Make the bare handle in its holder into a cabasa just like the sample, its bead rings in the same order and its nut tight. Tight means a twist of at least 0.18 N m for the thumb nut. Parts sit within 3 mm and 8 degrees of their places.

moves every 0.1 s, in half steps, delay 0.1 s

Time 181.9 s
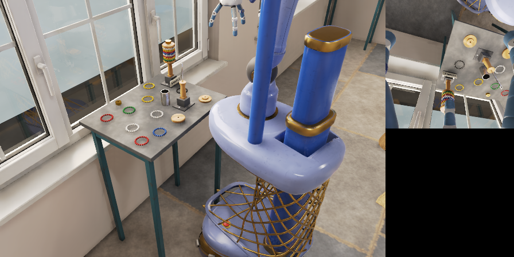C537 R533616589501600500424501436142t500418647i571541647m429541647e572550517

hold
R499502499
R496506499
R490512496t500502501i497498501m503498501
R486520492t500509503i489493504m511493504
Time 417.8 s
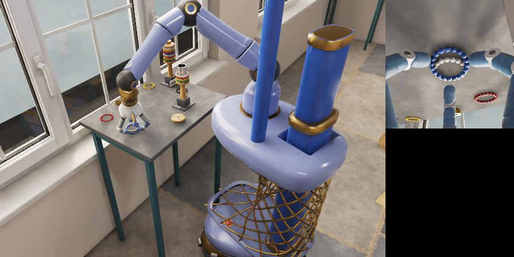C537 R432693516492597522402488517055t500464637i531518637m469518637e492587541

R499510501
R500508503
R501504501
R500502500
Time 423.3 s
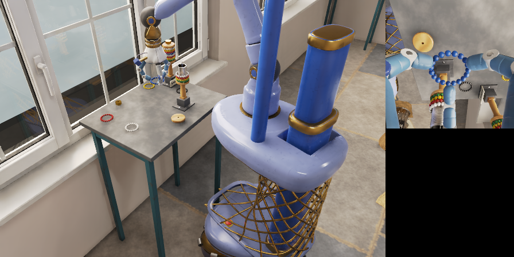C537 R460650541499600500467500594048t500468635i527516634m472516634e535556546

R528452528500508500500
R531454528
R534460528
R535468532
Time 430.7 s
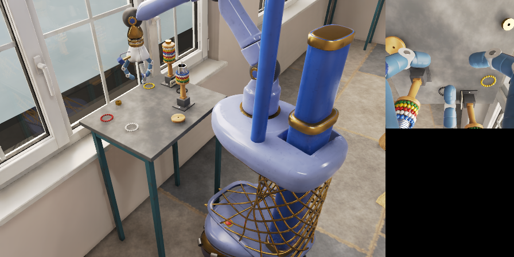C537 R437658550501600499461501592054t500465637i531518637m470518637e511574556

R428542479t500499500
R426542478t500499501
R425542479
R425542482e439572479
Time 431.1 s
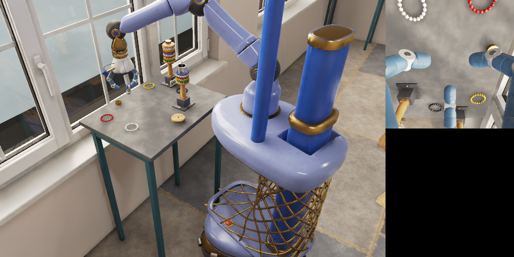C537 R418669544501600499461501592055t500464637i531518637m469518637e496587553

R428542482
R432544480
R443546486
R455548492
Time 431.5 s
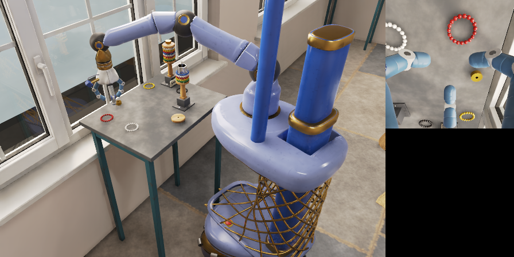C537 R406678540501600499461502592055t500464637i531518637m469518637e484605545

R470548496
R482546496
R490538499
R496532499
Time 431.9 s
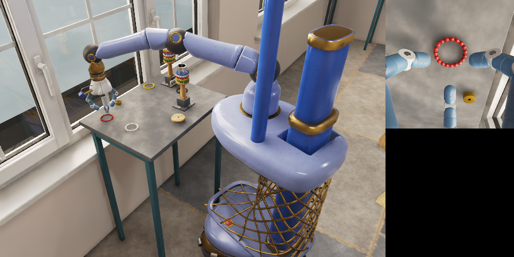C537 R400688539500600499461501592055t500464637i531518637m469518637e480615541

R500522500
R501512501
R501506501
hold
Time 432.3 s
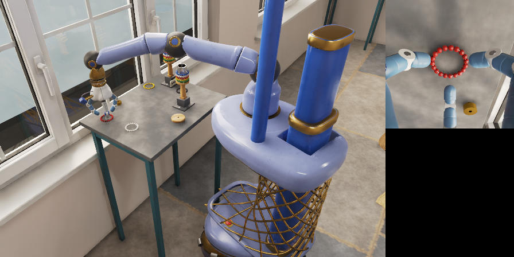C537 R400692539500600499461501592055t500464637i531518637m469518637e479616541

hold
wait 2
R500502500
R501506499
R501508499
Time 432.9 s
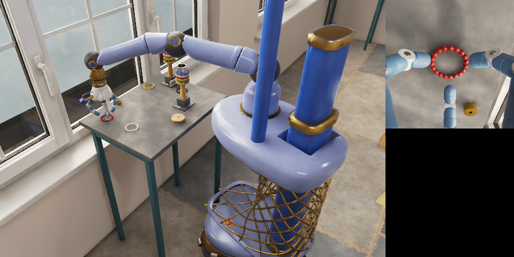C537 R400693539500600499461501592055t500464637i531518637m469518637e479616541

R500510500
R499510501
R499508501
R500506500
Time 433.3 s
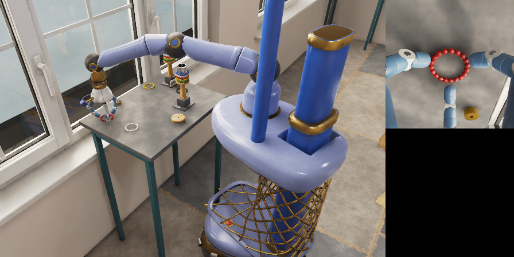C537 R400695539500600499461501592055t500464637i531518637m469518637e479617541

R500504500
hold
hold
Rt500502498i498498497m502498497
Rt500505496i496497496m504497496
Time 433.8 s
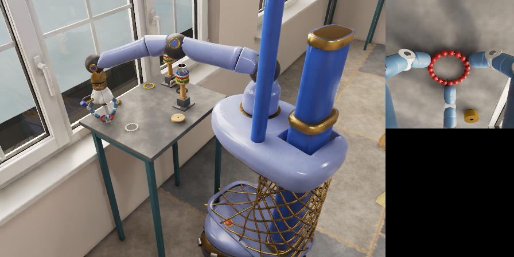C537 R400696539500600499461501592055t500464637i531518636m470518637e479618541

Rt500505496i496497497
Ri496498498m504498498
Rt500501501
Rt500505500i490495496m510494496
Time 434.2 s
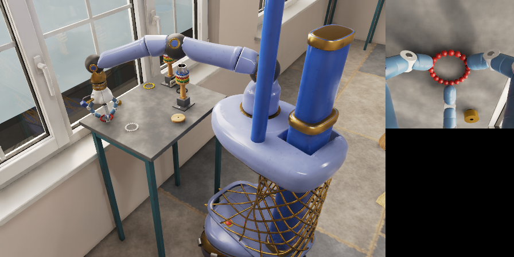C537 R400696539500600499461501592049t500467634i528516634m472516634e479618541

Rt500511497i484491492m516491492
Rt500513495i482491490m517490490
R500502500m517490491
Rt500514494m516489491
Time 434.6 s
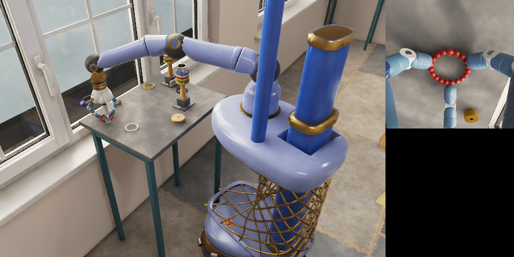C537 R400696539500600499461501592049t500467636i529515634m473516633e479618541

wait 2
R501500501
R501496501
R501492501
R500490500
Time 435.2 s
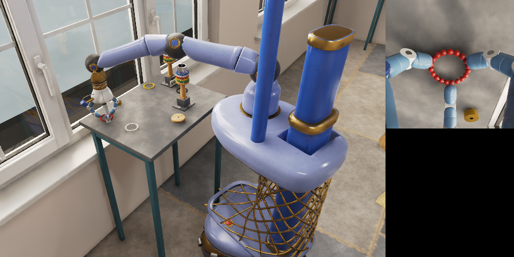C537 R400695540500600499461501592049t500467636i529515634m473516633e479617542

R500488500
R500488500
R500490500i481493490m515488491
hold
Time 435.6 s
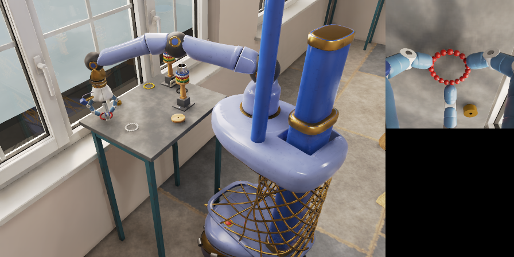C537 R400693540500600499461501592049t500467636i529515634m473516633e479616541

hold
hold
R500496500
R500492500
R500482500
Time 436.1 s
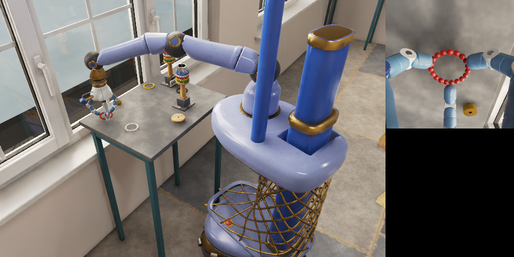C537 R400692540500600499461501592049t500467636i529515634m473516633e479616541

R503474500
R507468501
R513462501
R521458504500502500500
